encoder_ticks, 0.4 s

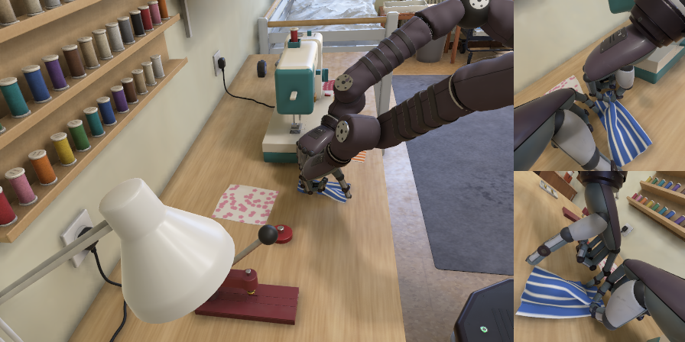R joints 9 56 16 75 18 18 -77, 760 -108 17, 21 11 -97, 63 75 22, 0, tips 15 36 139, 16 50 140, 7 37 65, -9 36 57, -23 35 52. L joints -8 58 12 87 -64 18 54, 711 -46 21, -16 -17 -97, -95 28 10, 69, tips 15 15 140, 15 -101 141, 7 -35 80, -9 -32 70, -22 -32 63. Torso joints 462. Camera 677 841 674, 20 -81 -55, -98 -19 -8
2150,2681,2230,2898,2257,2256,1172,0,15,36,139,16,50,140,7,37,65,-9,36,57,-23,35,52,1957,2709,2190,3042,1324,2251,2666,69,15,15,140,15,-101,141,7,-35,80,-9,-32,70,-22,-32,63,462

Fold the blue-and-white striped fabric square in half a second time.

2151,2683,2231,2898,2256,2254,1171,0,16,46,136,17,40,136,7,37,66,-9,36,58,-23,35,52,1992,2730,2243,3009,1342,2290,2598,57,15,6,141,16,-89,141,7,-35,78,-9,-32,69,-22,-32,61,462
